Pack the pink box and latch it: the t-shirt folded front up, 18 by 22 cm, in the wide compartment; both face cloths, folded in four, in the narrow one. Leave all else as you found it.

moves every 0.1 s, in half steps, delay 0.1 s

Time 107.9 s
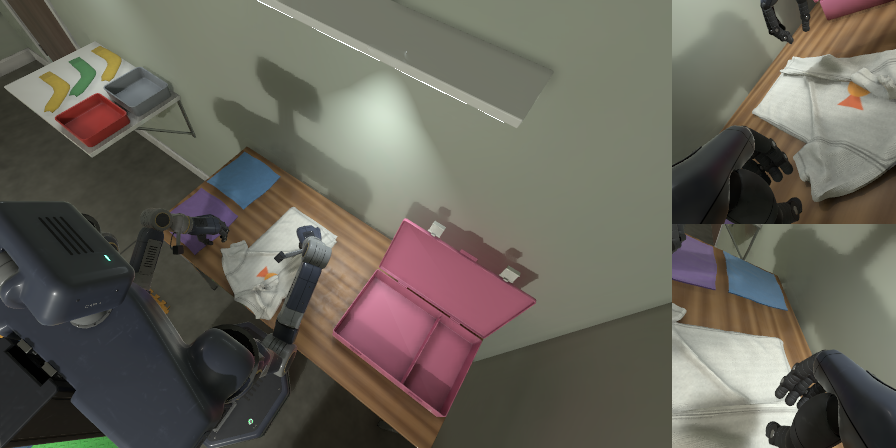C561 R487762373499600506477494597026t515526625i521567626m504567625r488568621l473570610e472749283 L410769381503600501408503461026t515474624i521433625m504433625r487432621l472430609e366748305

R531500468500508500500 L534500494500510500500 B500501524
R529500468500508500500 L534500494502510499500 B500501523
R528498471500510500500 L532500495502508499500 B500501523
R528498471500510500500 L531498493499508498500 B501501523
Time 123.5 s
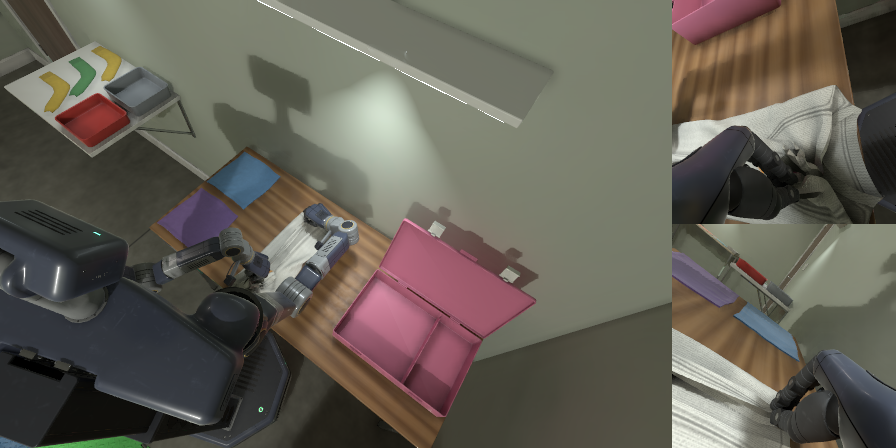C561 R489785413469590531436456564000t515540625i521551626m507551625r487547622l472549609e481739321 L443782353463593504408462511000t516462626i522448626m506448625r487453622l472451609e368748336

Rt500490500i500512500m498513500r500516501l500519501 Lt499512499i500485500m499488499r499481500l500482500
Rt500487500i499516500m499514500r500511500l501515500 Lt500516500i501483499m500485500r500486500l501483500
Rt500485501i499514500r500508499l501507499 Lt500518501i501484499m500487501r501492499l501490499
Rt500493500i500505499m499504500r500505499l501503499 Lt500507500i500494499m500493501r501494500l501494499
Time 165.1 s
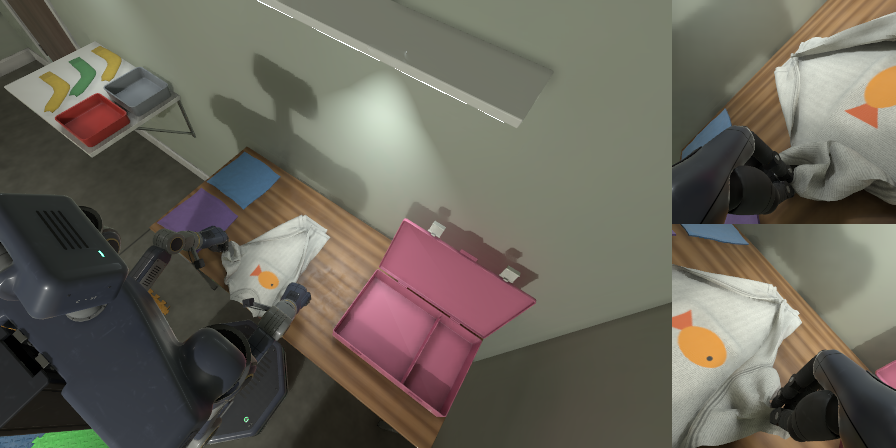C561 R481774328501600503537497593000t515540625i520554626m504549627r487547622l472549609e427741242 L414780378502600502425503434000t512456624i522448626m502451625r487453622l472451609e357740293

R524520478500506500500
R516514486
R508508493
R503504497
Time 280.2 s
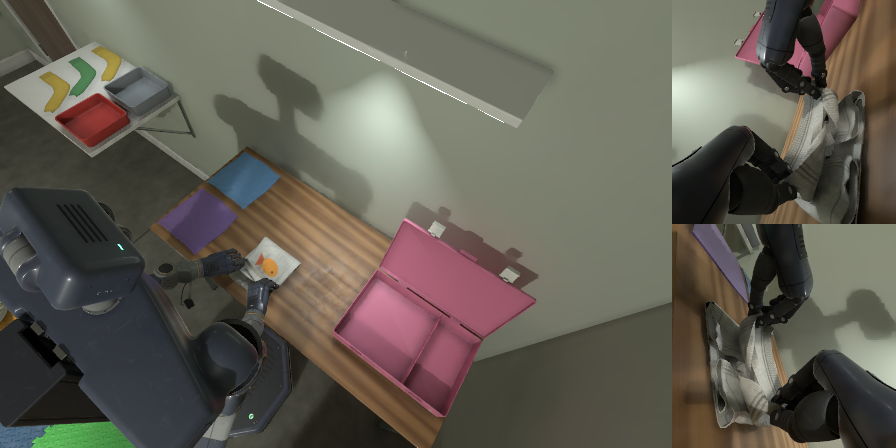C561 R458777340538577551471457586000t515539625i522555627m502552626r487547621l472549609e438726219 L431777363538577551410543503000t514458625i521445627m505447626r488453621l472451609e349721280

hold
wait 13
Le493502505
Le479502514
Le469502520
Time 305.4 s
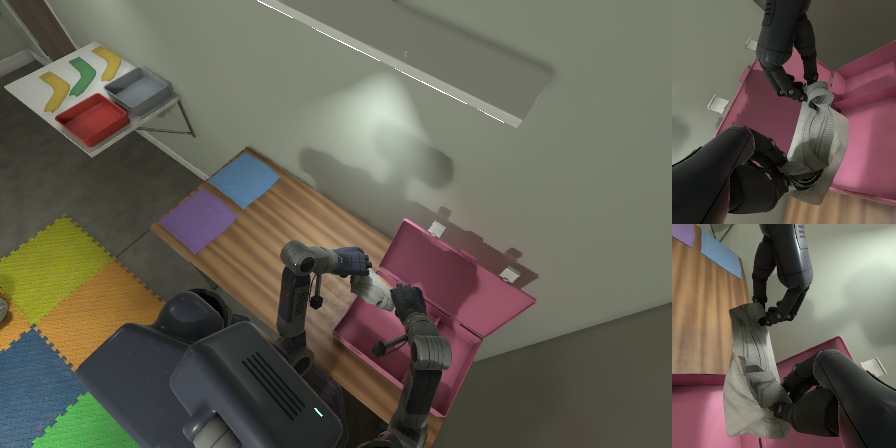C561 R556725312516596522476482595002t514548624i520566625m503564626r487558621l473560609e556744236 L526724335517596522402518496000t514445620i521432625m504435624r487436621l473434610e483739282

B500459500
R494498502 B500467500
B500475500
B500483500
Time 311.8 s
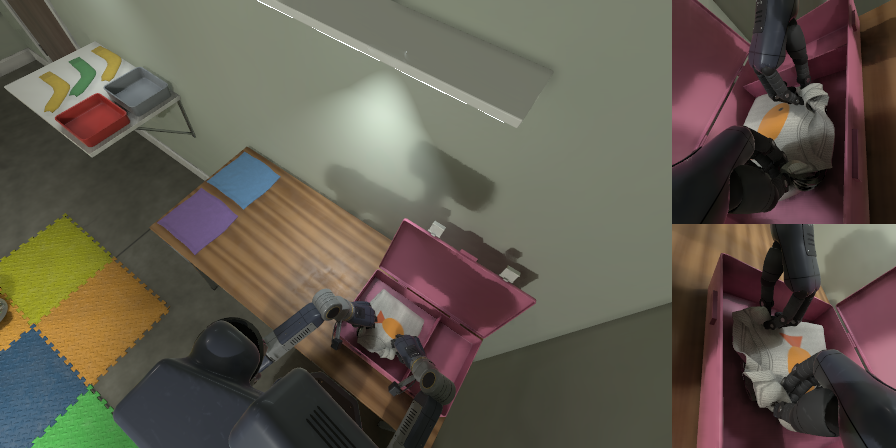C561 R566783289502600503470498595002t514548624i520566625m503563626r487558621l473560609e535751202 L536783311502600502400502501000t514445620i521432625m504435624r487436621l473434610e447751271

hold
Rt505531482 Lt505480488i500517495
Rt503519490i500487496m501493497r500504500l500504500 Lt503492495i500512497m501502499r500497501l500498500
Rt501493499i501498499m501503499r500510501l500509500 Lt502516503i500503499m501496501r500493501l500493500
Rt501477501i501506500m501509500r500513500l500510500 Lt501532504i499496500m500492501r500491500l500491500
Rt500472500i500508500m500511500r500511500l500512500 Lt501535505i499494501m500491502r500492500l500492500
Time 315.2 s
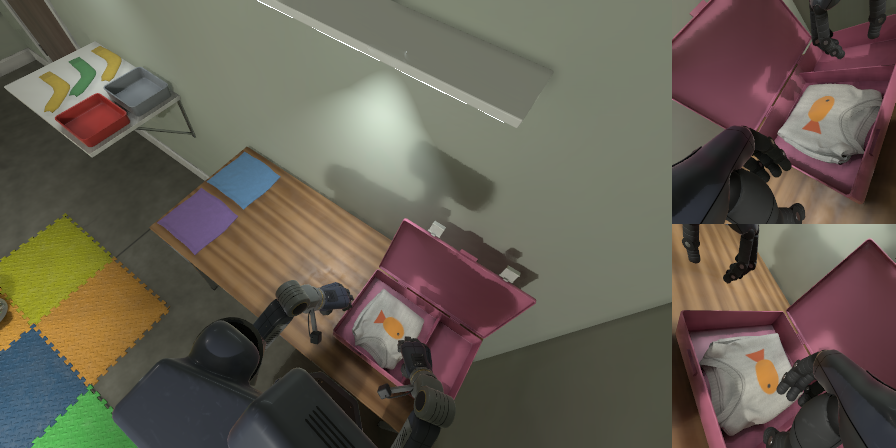C561 R561753281502600503503497600038t515520624i521573625m504574626r487574622l472576609e535751201 L514753316502600503405503469038t515480624i521427626m504427625r487426622l473424610e440749271

hold
R500502500500498500500t500491500i500509500m500508500r500509500l500509500
R501504504500496500500t500483500i500517500m500517500r500517500l501513500
R503506509500490500500t500476500i500524500m500524500r500522500l500518497
R505508513501484502500t500481500i500518500r500517499l500513496
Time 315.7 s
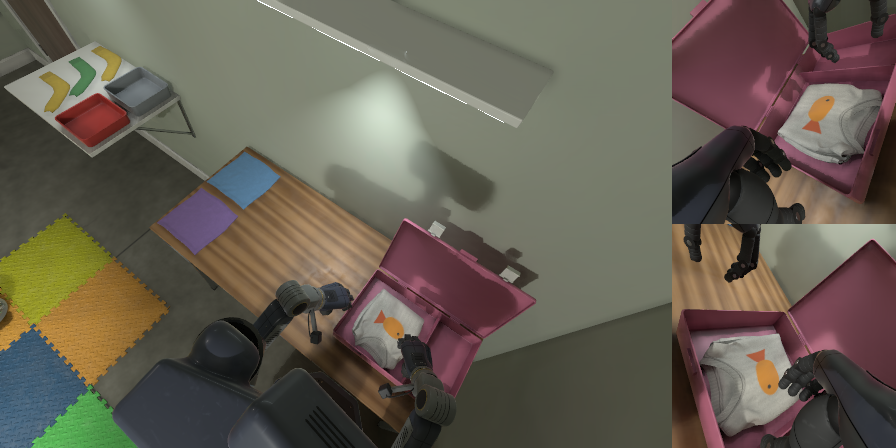C561 R562754282502600503500497600061t515509625i521585625m504585626r487586622l473587610e535751201 L514753316502600503405503469038t515480624i521427626m504427625r487426622l473424610e440749271

R509512518501478502500r500510499l500510496
R510516522503474501500
R509520524503472501500
R509520524503472501500l499502499
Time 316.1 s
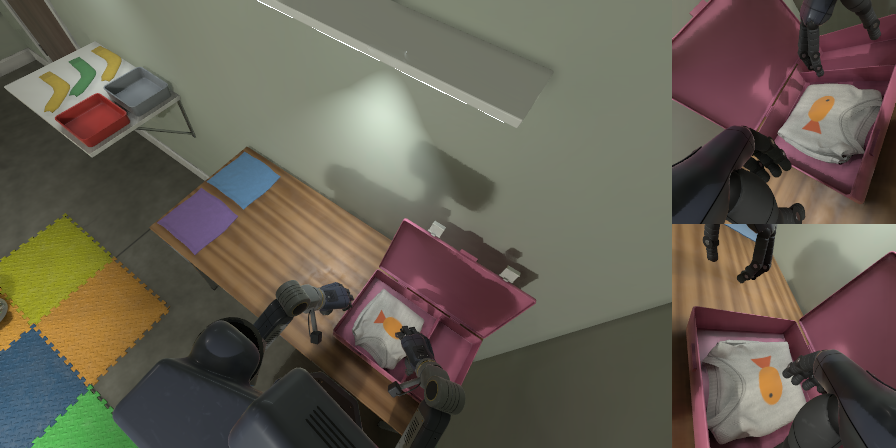C561 R564757286501600504483496598090t515494624i521599625m504599626r487599621l473598605e541752204 L514753316502600503405503469038t515480624i521427626m504427625r487426622l473424610e440749271

R509522524503470501500
R509524524501470502500
R508524523501470502500e546498515
R508524523503470501500l500502499
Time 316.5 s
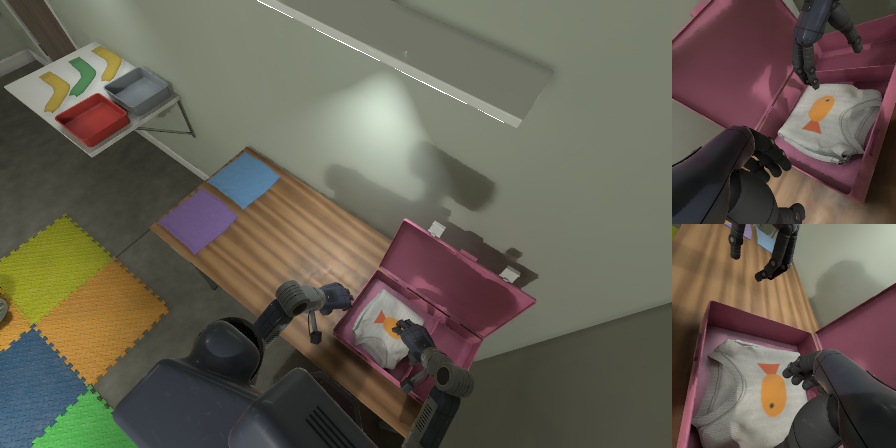C561 R566762292498600504461496592090t515494624i521599625m504599626r487599621l472598606e550752208 L514753316502600503405503469038t515480624i521427626m504427625r487426622l473424610e440749271

R510526522502470499500
R508526523500470500500
R508526523500472500500
R507530519500472500500
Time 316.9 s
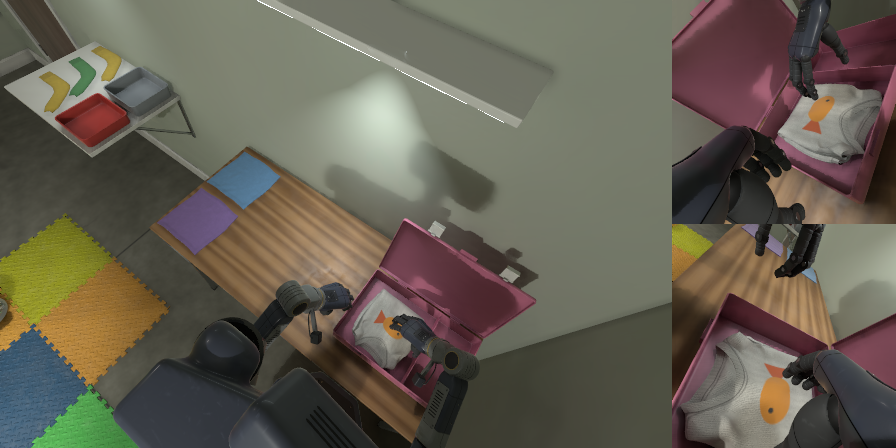C561 R567767297497600504443495582090t515494624i521599625m504599626r487599621l472598605e559750212 L514753316502600503405503469038t515480624i521427626m504427625r487426622l473424610e440750271

R502536512500474500500
R502540506502478499500
R501544502502486499500
R499546498
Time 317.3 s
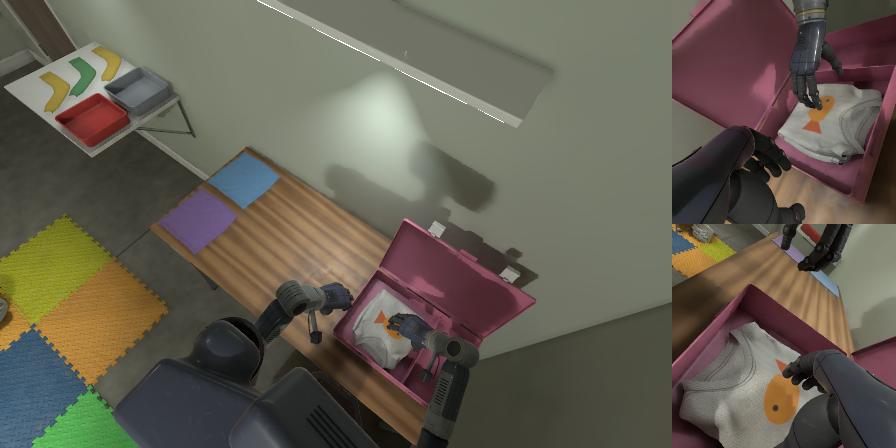C561 R569777300497600503427495568090t515494624i521599625m504599626r487599621l472598605e565749215 L514753316502600503405503469038t515480624i521427626m504427625r487426622l473424610e440749271

R499540498
R499532498
R499522498 L499500498
R499512498
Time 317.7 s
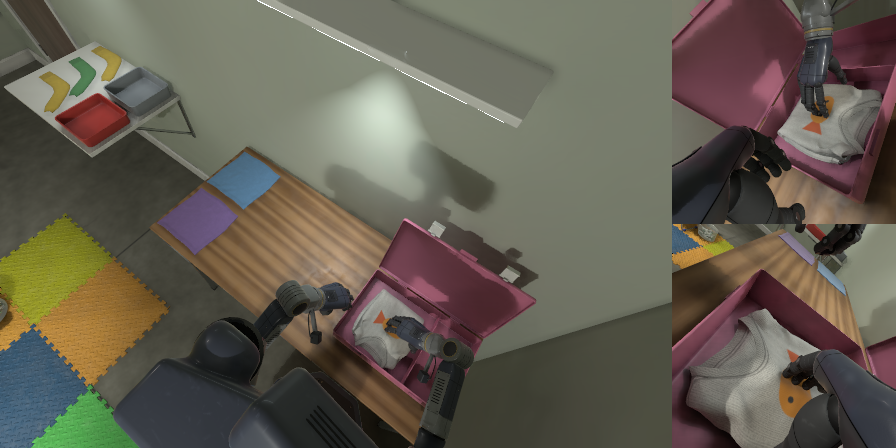C561 R569784300497600503426495568090t515494624i521599625m504599626r487599621l472598605e563749215 L514753316502600503405503469038t515480624i521427626m504427625r487426622l473424610e440749271

R499504498
R499502498
hold
Rm500501499
hold
Rt500504500i500495500m500497500r500495500l500496502
R497500499t500505500i500494500m500494500
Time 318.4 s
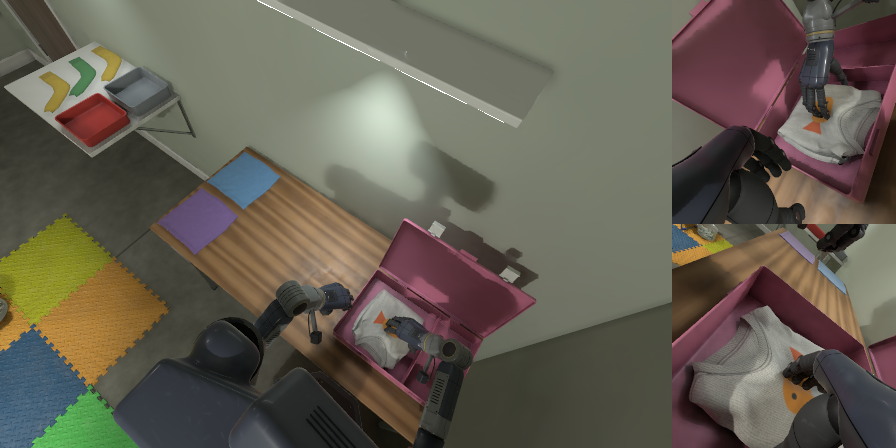C561 R569786300497600504427495568091t515494624i521600625m504600625r487599621l472598605e563749214 L514753316502600503405503469038t515480624i521427626m504427625r487426622l473424610e440749271

R496500501t500505500r500494500l500496502
R493500505t500504500i500495500m500495500
R489500506t500513501i500492501r500494500l500496502
R486498509t501526500i500485501m500493501l500496502
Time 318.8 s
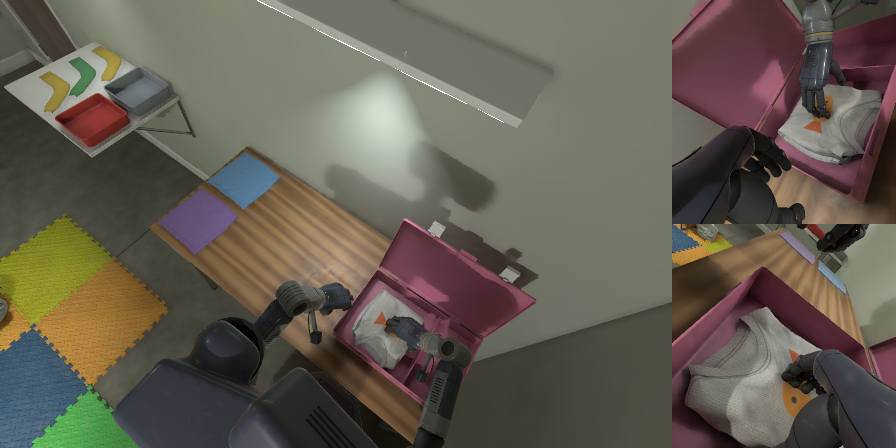C561 R568786301497600504427495568078t515500625i521593625m504593625r487593621l472594607e563749215 L514753316502600503405503469038t515480624i521427626m504427625r487426622l473424610e440749271

R484498510t501527498i500485500m500492500r500495500l500495501
R483500511t501514499i500490500r500495500l500495501
R481500511t500507498i500490499m500490499r500488500l500489500
R481500511t499501499i500492499m500491500r500485500l499488499
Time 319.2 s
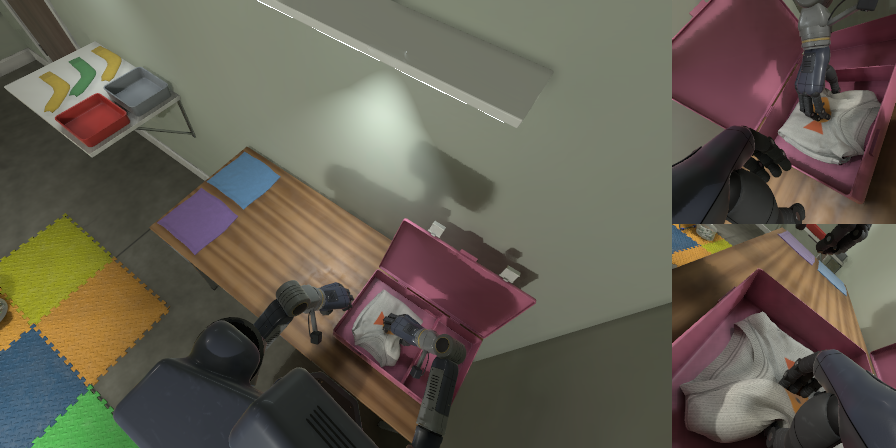C561 R564786303497600504427495568041t516525624i521579626m504584625r487586621l473585610e563749216 L514753316502600503405503469038t515480624i521427626m504427625r487426622l473424610e440749271

R481500511t499499499m500492500r500487500l499490498
R484500510t499498500m500495500r500491500l500494499
R489500506t500498500l500496500
R491500503t500498501
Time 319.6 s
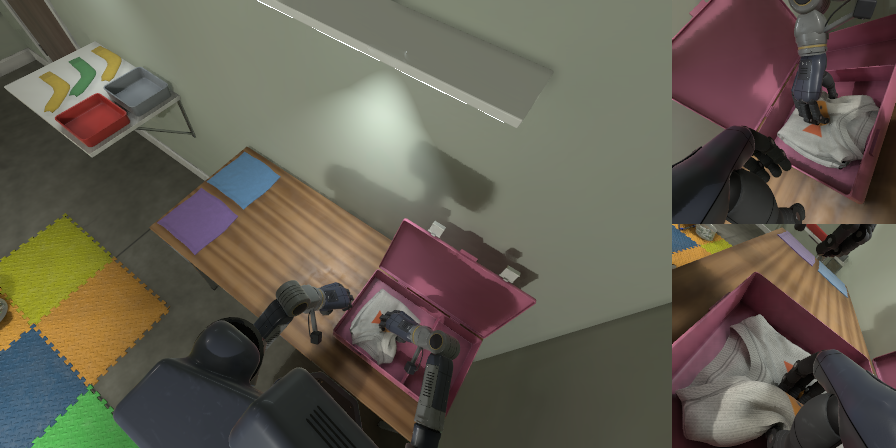C561 R561786306497600503427495568034t515524623i521572625m504574625r487571621l472573609e563749217 L514753316502600503405503469038t515480624i521427626m504427625r487426622l473424610e440749271

R494500502r500498500
Rt500499501m500500501l500499500
Ri500500501l500499500
Rr500499500
Rm500499500r500498500l500498500
Rt500501500i500499500
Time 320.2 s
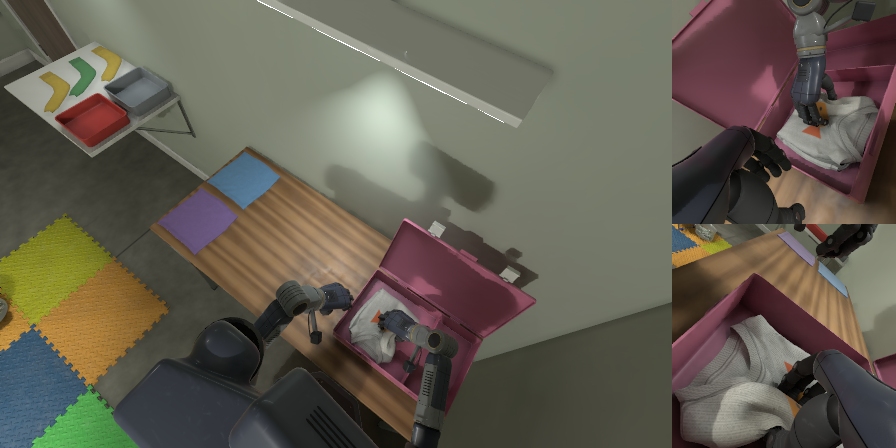C561 R560786306497600504427495568036t515521624i521571625m504573625r487568622l472570609e564749217 L514753316502600503405503469038t515480624i521427626m504427625r487426622l473424610e440749271

Rm500499500r500498500l500498500
Rm500499500
hold
hold
Rr500499500
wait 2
R499494498t500502500
R499488498
R499476498m500499500
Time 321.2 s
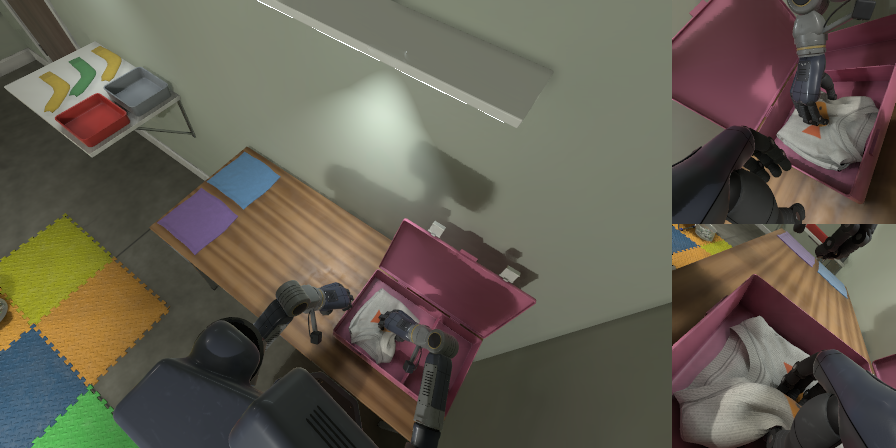C561 R560785306497600504427495568034t515522625i521570625m504572625r487566622l472568609e564749217 L514753316502600503405503469038t515480624i521427626m504427625r487426622l473424610e440749271

R501462497500502500500i500499500r500499500l500499500
R502448495500506500500
R501442491500512500500m500499500
R498438482500522500500t500501500i500499500r500499500l500499500
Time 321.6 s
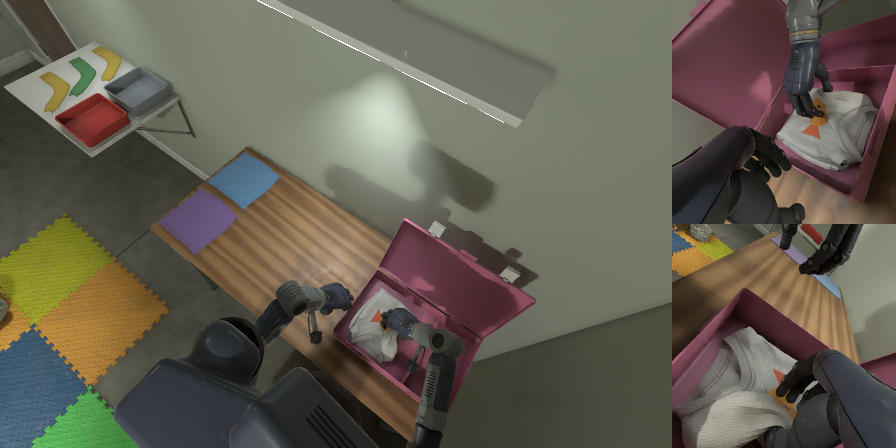C561 R561776306497600504429495570032t515523625i521569625m504571625r487565622l472567609e564749218 L514753316502600503405503469038t515480624i521427626m504427625r487426622l473424610e440749271

R496436472500528500500t500493500i500508500m500507500r500513500l500513500
R492442467500530500500t500485500i500517500m500516500r500522500l499521500
R490450465500532500500t500479500i500522500m500518501r501521501l500524498
R487460464498532501500m500515500r501515500l501515498
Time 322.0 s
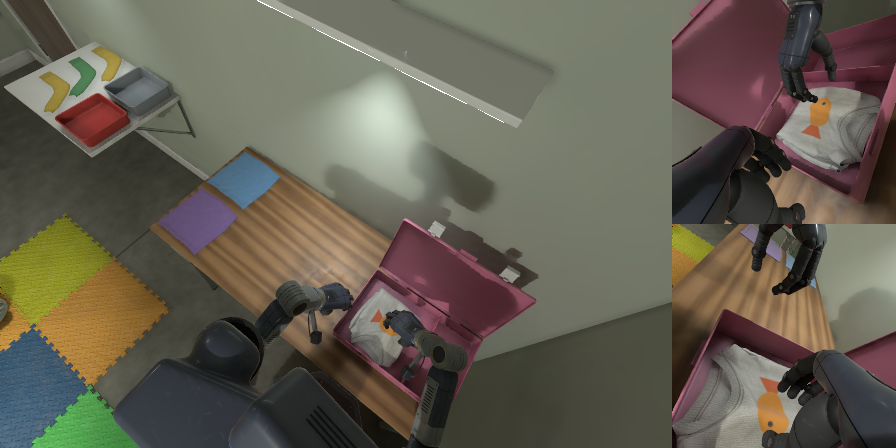C561 R560763300498600505445495584052t515514625i521580626m504581625r487580622l471583610e560750214 L514753316502600503405503469038t515480624i521427626m504427625r487426622l473424610e440749271

R487468464498530501500r500509499
R483474466498530501500l501502499
R478476463497530499500
R475478460497528499500
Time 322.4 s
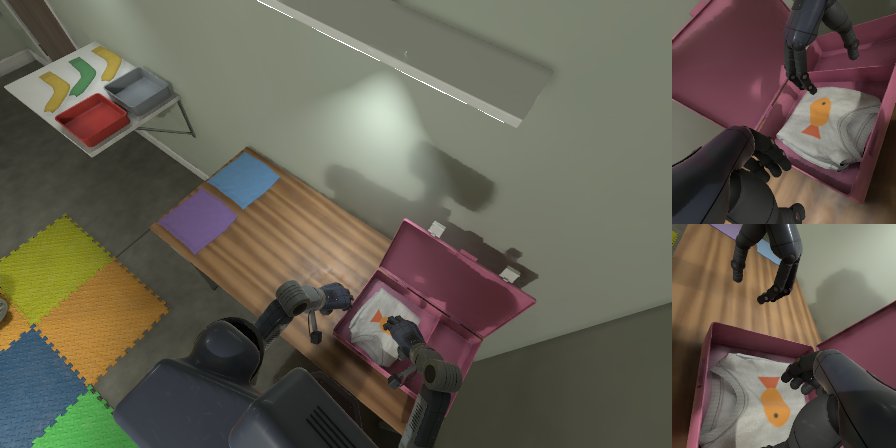C561 R556756292498600504467495594075t515501625i521592625m504592625r487592621l473593608e551752209 L514753316502600503405503469038t515480624i521427626m504427625r487426622l473424610e440749271

R477482461500528500500
R479488465500524500500
R483494470497518499500
R489498481497512499500
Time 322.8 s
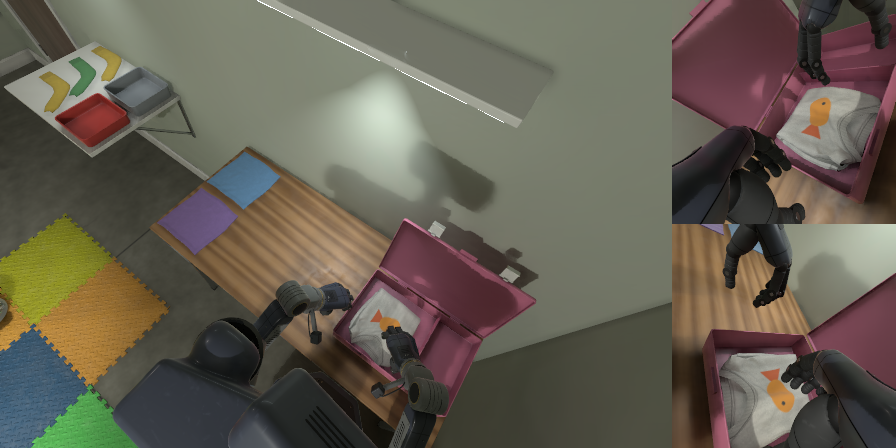C561 R552753285499600504486496599076t515501625i521592625m504592625r487593621l473593607e539752203 L514753316502600503405503469038t515480624i521427626m504427625r487426622l473424610e440749271

R493500488500508500500
R495500493
hold
hold
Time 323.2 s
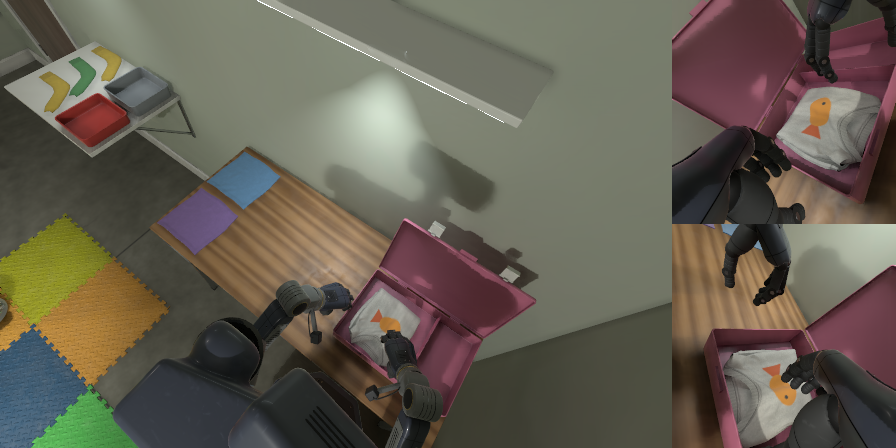C561 R550753283500600504491496600076t515501625i521592625m504592625r487593621l473593607e535751200 L514753316502600503405503469038t515480624i521427626m504427625r487426622l473424610e441750271

B500501500
B500505500
B500512500
B500520500
B499527500
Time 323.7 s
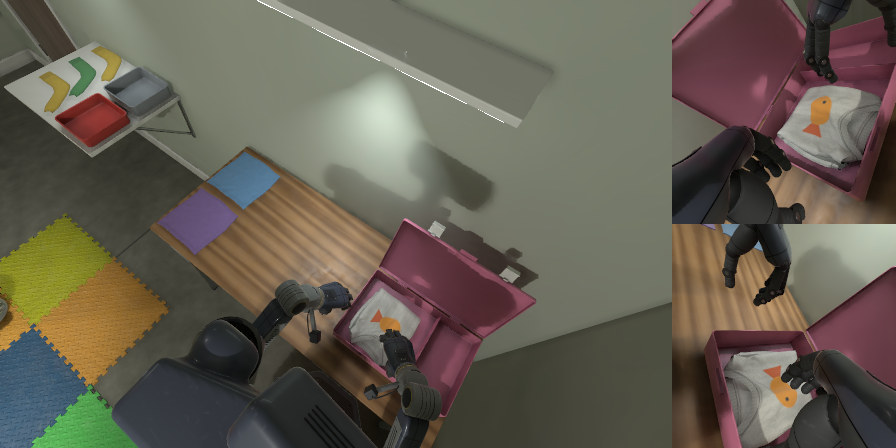C561 R549753284499600504491496600076t515501625i521592625m504592625r487593621l473593607e533751201 L513753317502600503405503469038t515480624i521427626m504427625r487426622l473424610e439750272

B499533500
B499538500
B499543500
B499548500
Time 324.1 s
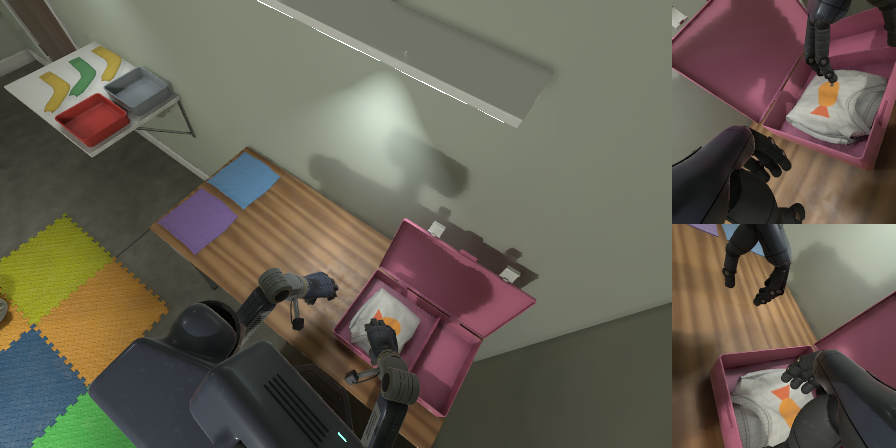C561 R537753292500600504491496600076t515501625i521592625m504592625r487593621l473593607e521751209 L501753326502600503405503469038t515480624i521427626m504427625r487426622l473424610e427749280

B499553500
B499558501
B499561501
B498564500
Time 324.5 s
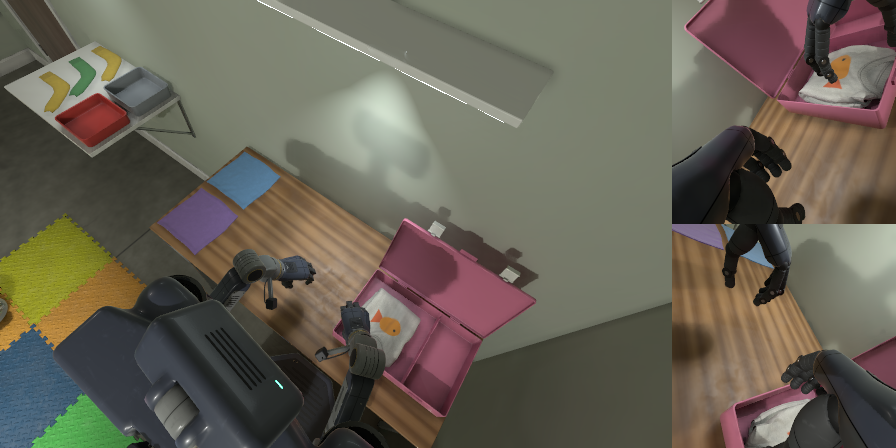C561 R519753305500600504491496600076t515501625i521592625m504592625r487593621l473593607e503751223 L482753339502600503405503469038t515480624i521427626m504427625r487426622l473424610e408750294

B498567500
B499568500
B499569500
B498570500
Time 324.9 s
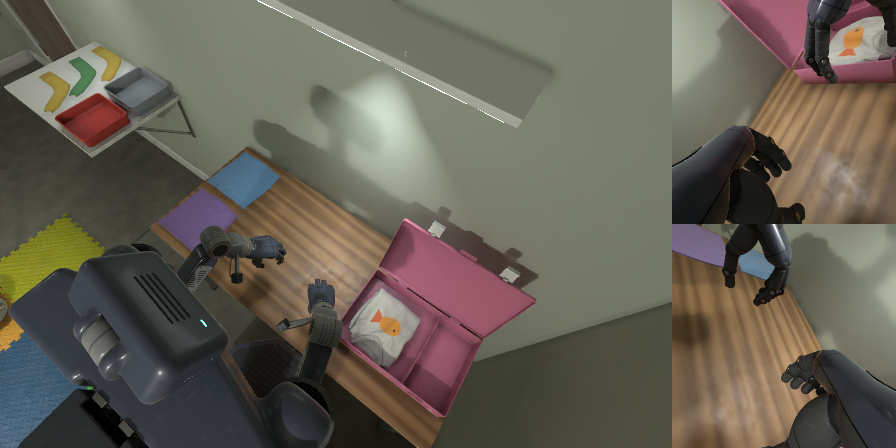C561 R495753322500600504491496600076t515501625i521592625m504592625r487593621l473593607e479751240 L458753356502600503405503469038t515480624i521427626m504427625r487426622l473424610e385749311

B498570500
B499568500
B499567500
B498565500
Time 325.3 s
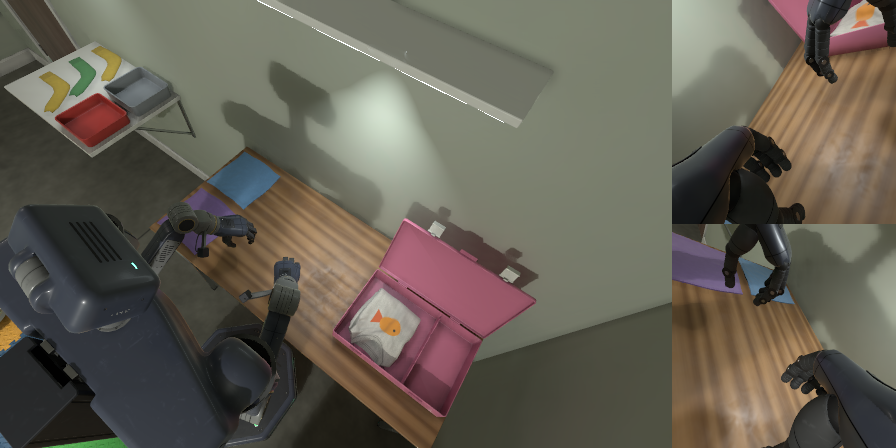C561 R469753340500600503491497600076t515501625i521592625m504592625r487593621l473593607e454751257 L433753374502600503405503469038t515480624i521427626m504427625r487426622l473424610e360749329

B498562501
B499559501
B499555500
B499550500
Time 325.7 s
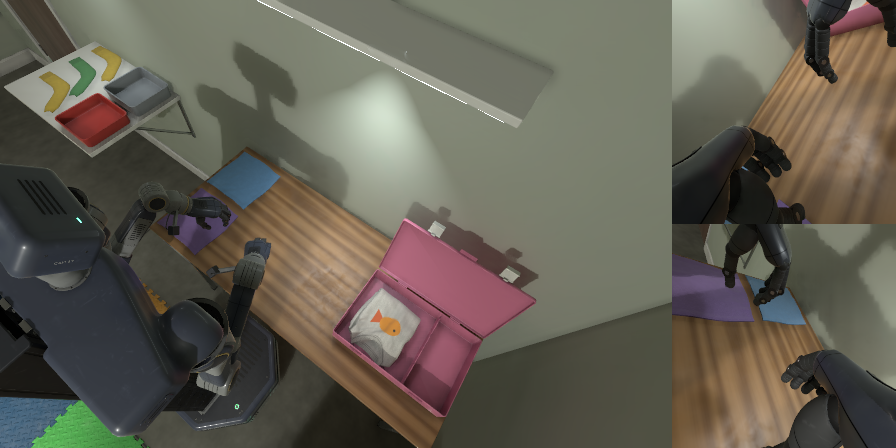C561 R447753357500600503491497600076t515501625i521592625m504592625r487593621l473593607e432751274 L410753390502600503405503468038t515480624i521427626m504427625r487426622l473424610e337750345

B499545500
R502500495500500500500 B499540500
B499535500
B500529500
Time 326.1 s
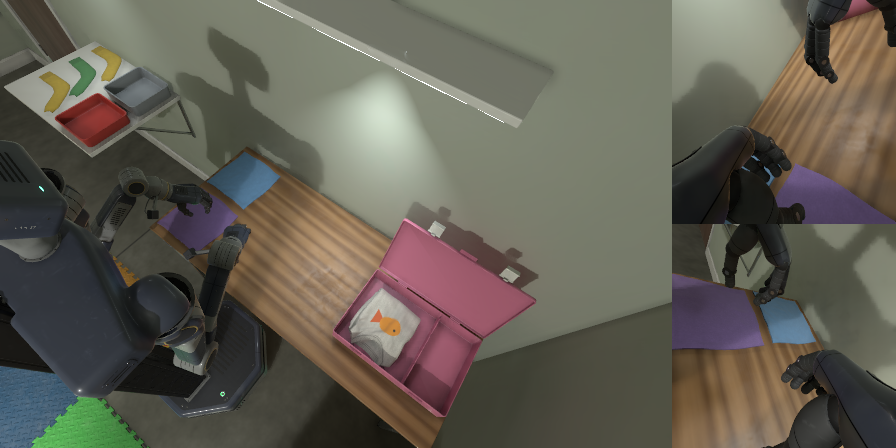C561 R430753369500600503491497600076t515501625i521592625m504592625r487593621l473593607e415751285 L394753402502600503405503468038t515480624i521427626m504427625r487426622l473424610e321750356

B500522500
B500515500
B499508500
hold
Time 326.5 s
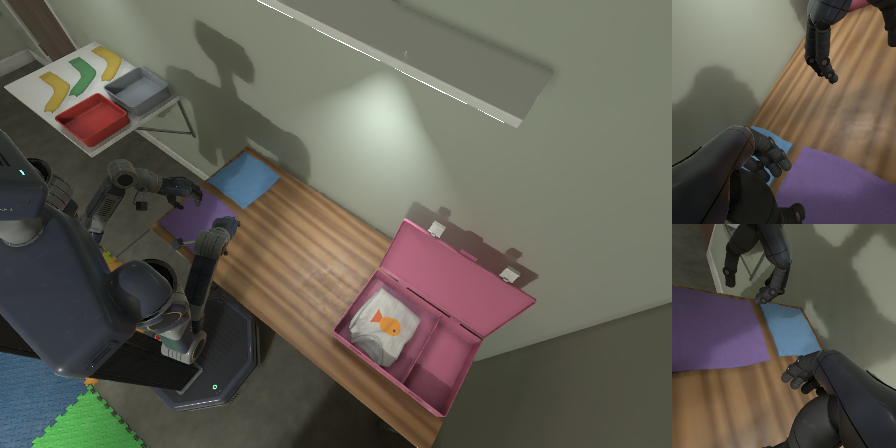C561 R422753375500600503491497600076t515501625i521592625m504592625r487593621l473593607e407751292 L386753409502600503405503468038t515480624i521427626m504427625r487426622l473424610e312750363

hold
hold
hold
hold
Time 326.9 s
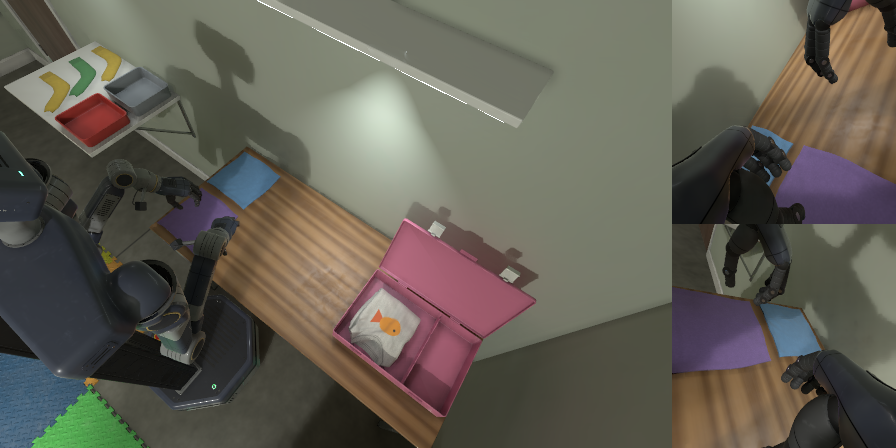C561 R422753374500600503491497600076t515501625i521592625m504592625r487593621l473593607e406751292 L385753408502600503405503469038t515480624i521427626m504427625r487426622l473424610e312750363

hold
R499498498
hold
hold
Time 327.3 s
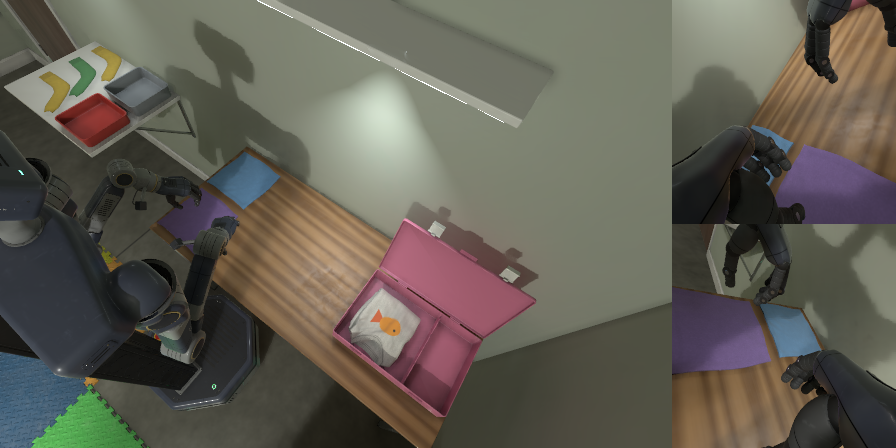C561 R422753375500600503491497600076t515501625i521592625m504592625r487593621l473593607e406751292 L385753408502600503405503468038t515480624i521427626m504427625r487426622l473424610e312750363

hold
R494500500t500506500i500493500m500493500r500492500l500488502 L493500498t500499500i500502500r500504500l500504500
R487502500500502500500t500511500i500488500m500488500r500487500l500482502 L487500498t500491499i500506499m500502500
R477504502500504500500t500511500i500488500m500488500r500487500 L478502499500498500500t500496500i500504500m500504500l500501500
